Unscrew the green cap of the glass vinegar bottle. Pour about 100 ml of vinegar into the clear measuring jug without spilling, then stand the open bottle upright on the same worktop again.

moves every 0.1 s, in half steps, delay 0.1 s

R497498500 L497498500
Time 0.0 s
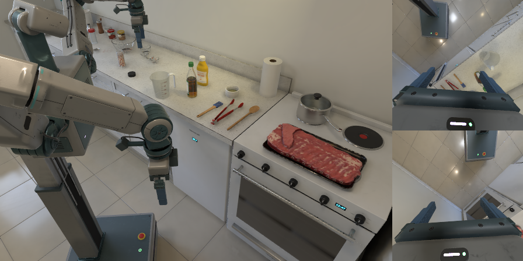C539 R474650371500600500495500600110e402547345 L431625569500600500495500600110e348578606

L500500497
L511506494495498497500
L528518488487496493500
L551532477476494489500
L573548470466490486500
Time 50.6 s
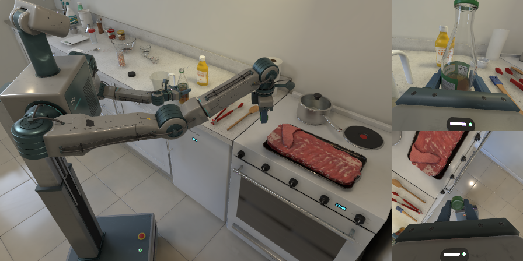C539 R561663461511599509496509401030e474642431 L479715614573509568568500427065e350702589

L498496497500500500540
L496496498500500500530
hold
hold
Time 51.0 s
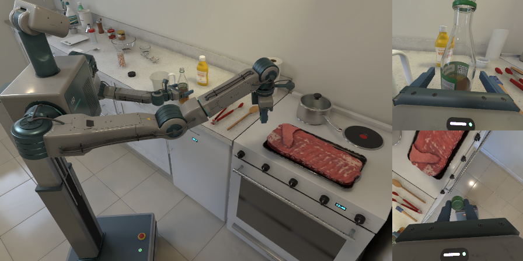C539 R561663461511599509496509401030e474642431 L479715614573509568568500427110e350702589

hold
L493498495
L488500489
L478498479
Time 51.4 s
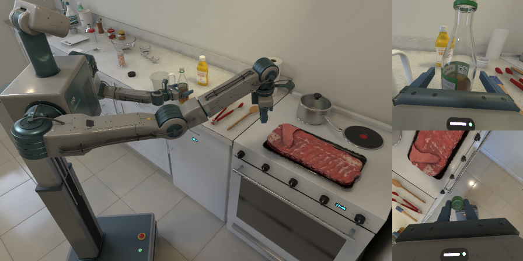C539 R561663461511599509496509401030e474642431 L479715614573509568568500427110e349702590

L468494469
L454490458
L443486448
R498498497502504499500 L442482436500502497500
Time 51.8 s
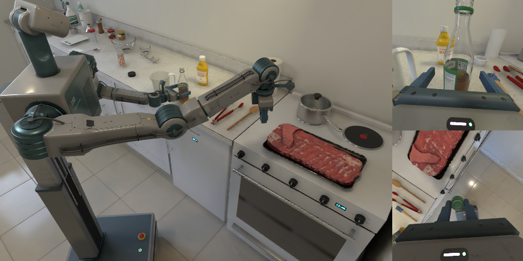C539 R561663461511599509496509401030e474642431 L474715610573509568568500427110e345701589

R499502498504508499500 L444480430499502496500
R502510503507518499500 L460478422498506491500
R505518506510528500500 L478476415496510488500
R507526509511536501500 L503478408495516484500
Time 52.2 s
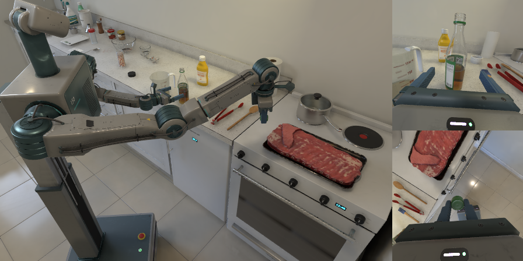C539 R561663461512599510491511401030e474642431 L465712598574508567567498426110e336702584

R507530509514540502500 L524480404495520481500
R509532511516542500500 L540482402495524478500
R509530511516542500500 L551484400497526480500
R509532511517542502500 L558486400501530482500
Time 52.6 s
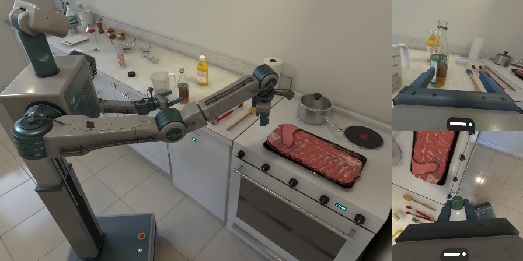C539 R563669463514598515468519407030e473646431 L467709581581502558558489419110e334713567

R506532511515542503500 L561486400505530483500
R506534511517542505500 L562488402509532485500
R506534511517540505500 L564490403513532487500
R506534511517540505500 L566492406518534491500
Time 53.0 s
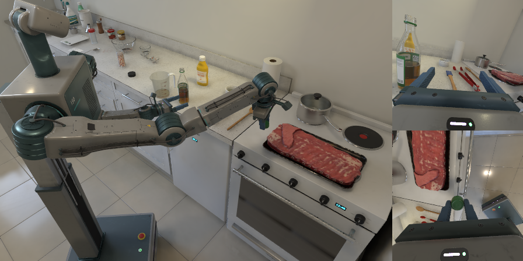C539 R565675466517596520445526421030e473650431 L478707564590492543542485410110e339723548

R506532511517540505500 L567492411522534493460
R505534509518542506500 L564492416526532494460
R506534511518542506500 L562494420527532496460
R505534509519540508500 L560496424529530498500
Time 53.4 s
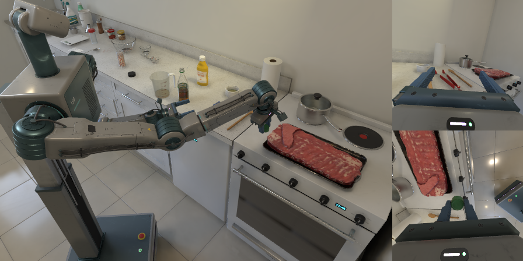C539 R567682468519595526426531440030e472654430 L490706548596483524523495403110e348728537

R505534509519540508500 L559498427530530499460
R505534509519540508500 L558498431530530499477
R505532509517538509500 L557498434528530500500
R502532509517538509500 L560500434528528500500
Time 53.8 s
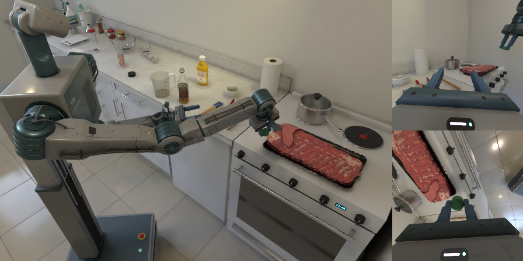C539 R568689470522592531412533465030e471659430 L501705535598479503506512401064e358731532

R503532508517538509500 L563502432528528503500
R503534508519540511500 L566500429529528505500
R503536508519540511500 L568500428529528505500
R503534508519540511500 L571502425529528505500
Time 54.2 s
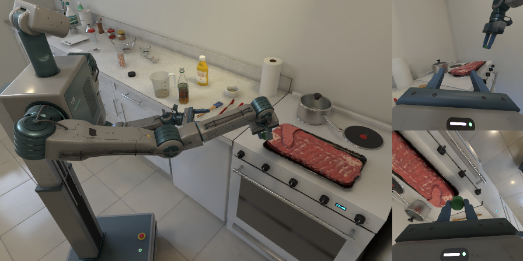C539 R569695472524590536405529490030e470662429 L513706523597481483489529405064e370732529

R502536509520538512500 L575504425528528506500
R502536509520538512500 L578504425525528508500
R503536508520538512500 L579504426522526508500
R502536506518538513500 L578504428520524509500
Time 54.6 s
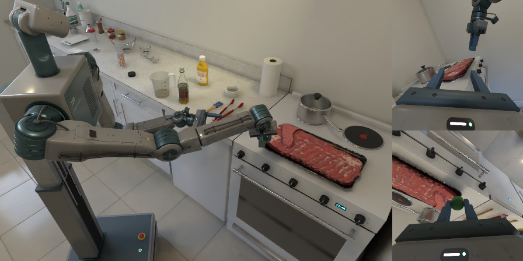C539 R571703474527587540404521520030e468667429 L528706508592490462471545416064e391730524

R502536506518538513500 L576504429519522511500
R499534506518534513500 L574504433517520512500
R499530506516530510500 L573504437516518510500
R500520503512522508500 L569504442514516512500
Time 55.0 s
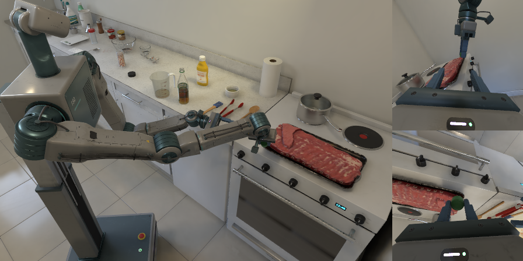C539 R572709475529585543409510541030e467669429 L541708497587499451458551425064e404727519

R498512501508514507500 L564504446514516512500
R497504500504508502500 L555504454512512511500
L544504462509510508500
L532502472506508508500
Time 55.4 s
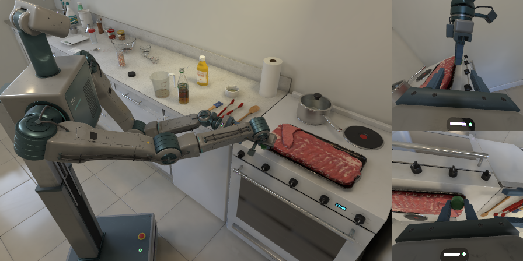C539 R572713476531584545414504551030e467670428 L553709488582509443448554434064e418720515

R494496499500500500500 L519500482
L510498490502502503500
hold
hold
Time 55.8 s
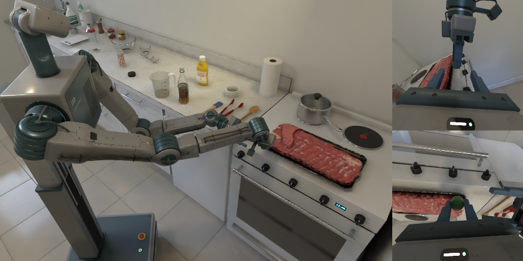C539 R572713476531584545414504552030e467670428 L558710484579513441444554437064e424717514

hold
hold
hold
R497496500 L498498501
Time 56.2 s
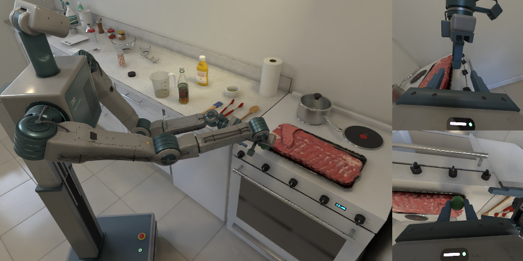C539 R572713476531584545414504552030e467670428 L558710483579514441444554437064e424717514

R497496502
hold
hold
hold
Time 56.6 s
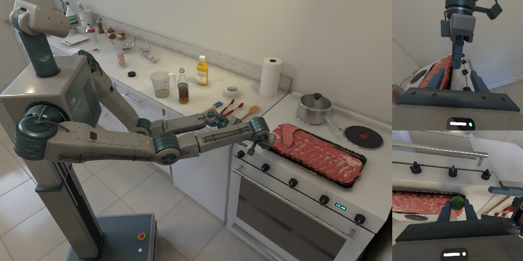C539 R572713476531584545414504552030e467670429 L558710484579514441444554437064e424717514

L505496493500500500488
L514496486
L530496474
L542500466499500498500
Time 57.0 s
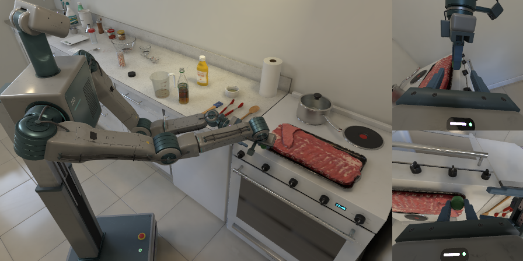C539 R572713476531584545414504552030e467670429 L559710483579514441444554437064e426716513

L547498463
L544502465
L536500469
L530500474
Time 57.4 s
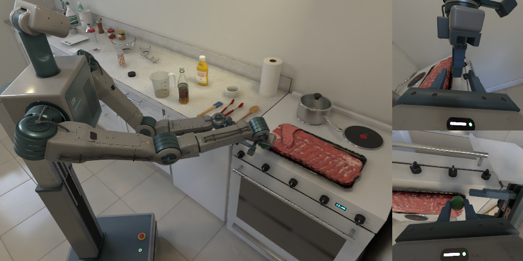C539 R572713476531584545414504552030e467670429 L567710477579513441444554437052e433711510

L522500480
L516500488
hold
hold
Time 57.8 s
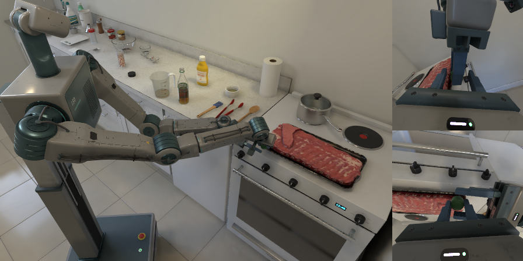C539 R572713476531584545414504552030e467670429 L572711473579513441444554437052e438706508

hold
L497496500500500500460
L496496498500500500460
L498496497500500500460
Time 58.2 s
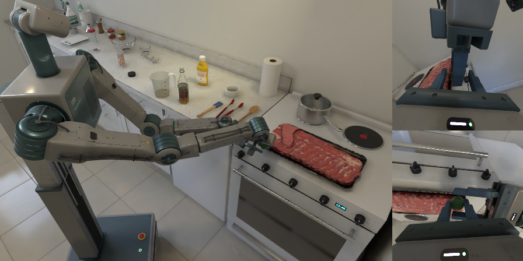C539 R572713476531584545414504552030e467670429 L573711473579513441444554437052e438706508

L497496500500500500460
L497496500500500500490
L497496500500500500490
L497496500500500500490
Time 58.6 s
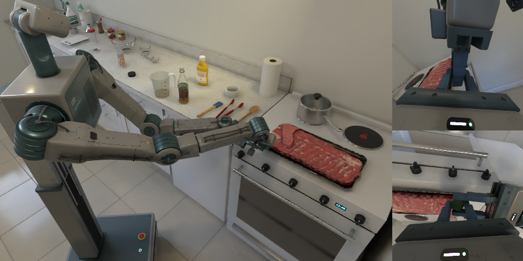C539 R572713476531584545414504552030e467670429 L573711473579513441444554437031e438706508

hold
hold
hold
hold
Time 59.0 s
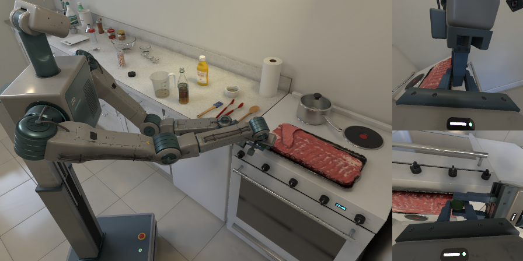C539 R572713476531584545414504552030e467670429 L573711473579513441444554437031e438706508

R496496498500500500513
hold
hold
hold
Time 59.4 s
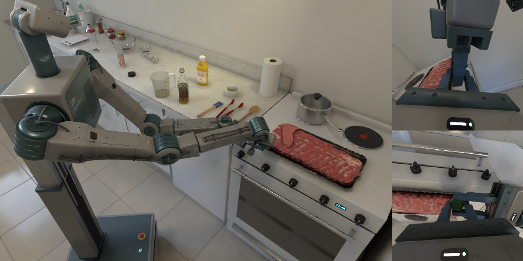C539 R572713476531584545414504552030e467670429 L573711473579513441444554437031e438706508

hold
hold
hold
hold
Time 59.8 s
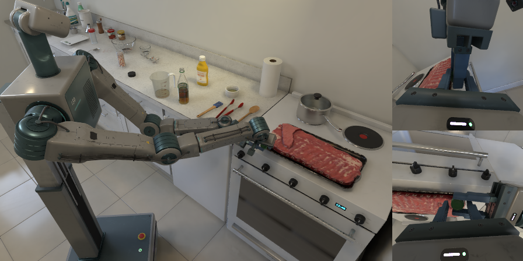C539 R572713476531584545414504552043e467670428 L573711473579513441444554437031e438706508

R495494497
R492488493
R487474487
R482460481
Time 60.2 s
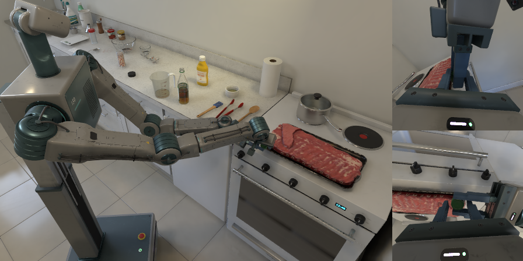C539 R572712476531584545414504552043e467670428 L573711473579513441444554437031e438706508

R479446473 L494496505
R476438470 L490494513499498498500
R475432472 L482494532498492494500
R476428473 L474492554494486489500
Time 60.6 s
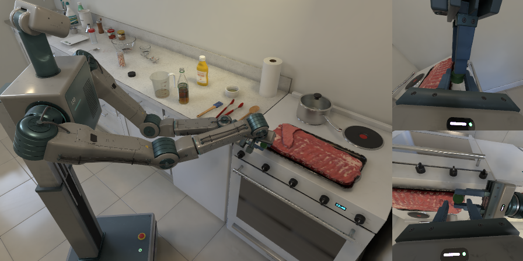C539 R569704472531584545415504552043e465675427 L573711474580513441444554437031e438707509

R477436477500500500540 L464492577490482487500
R482450484500500500540 L454490593489478486500
R487468490500500500540 L447490601486474486500
R493482495500500500540 L443492605486470486500
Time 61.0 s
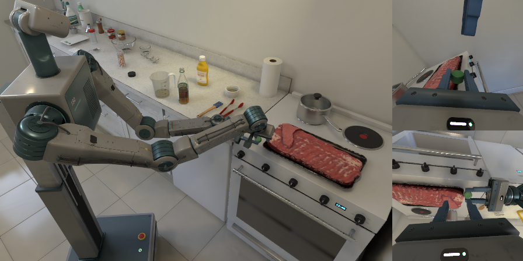C539 R566693467531584545415504552049e464677426 L567710486586505449455554429031e429714513

R498492497500500500539 L440494607484468487500
R498496497 L435494605483466488500
L436496602481466489500
L435496595480466491500
